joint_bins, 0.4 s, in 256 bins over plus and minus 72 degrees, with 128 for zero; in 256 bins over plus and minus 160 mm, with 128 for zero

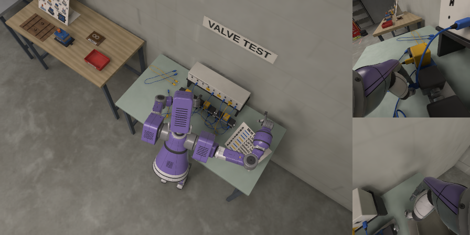R joints 61 101 -40 95 96 -66 78, 420 -521 325, 30 54 -79, 38 -82 -42, 14, tips 15 27 124, 15 68 125, 7 43 74, -10 40 66. L joints 78 16 -86 87 37 -104 156, 504 54 61, 25 -18 -95, -17 -98 14, 0, tips 13 -39 123, 16 -61 126, 7 -43 71, -10 -40 63. Torso joints 494. Base. Camera -582 -171 2198, 39 12 -91, 35 -94 2

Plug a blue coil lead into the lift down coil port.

128 128 128 128 128 128 128 37 128 128 128 128 128 128 128 128 128 128 128 128 130 127 126 125 130 130 128 0 129 128 128 128 128 128 128 128 126 128 128 126 128 128 128 128
